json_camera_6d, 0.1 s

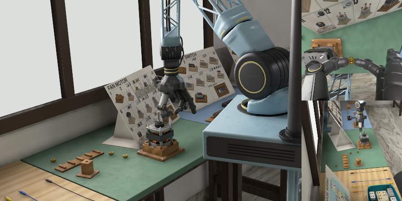R 96 60 1883, 6 96 29, 71 -24 66, 14, tips 0 -21 157, 30 108 170, 0 17 159, -30 98 176. Base. Camera 1524, -6 -96 -29
{"arm": {"position": [0.096, 0.060, 1.883], "rotation": [-0.698, -0.168, 0.697, 0.714, -0.242, 0.657], "gripper": 0.014, "thumb": [0.000, -0.021, 0.157], "index": [0.030, 0.108, 0.170], "middle": [0.000, 0.017, 0.159], "ring": [-0.030, 0.098, 0.176]}, "base": [0.000, 0.000, 0.000]}

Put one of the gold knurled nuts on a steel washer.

{"arm": {"position": [0.072, 0.046, 1.856], "rotation": [-0.664, -0.174, 0.727, 0.745, -0.236, 0.624], "gripper": 0.000, "thumb": [0.000, -0.016, 0.155], "index": [0.030, 0.108, 0.170], "middle": [0.000, 0.009, 0.156], "ring": [-0.030, 0.098, 0.175]}, "base": [0.000, 0.000, 0.000]}
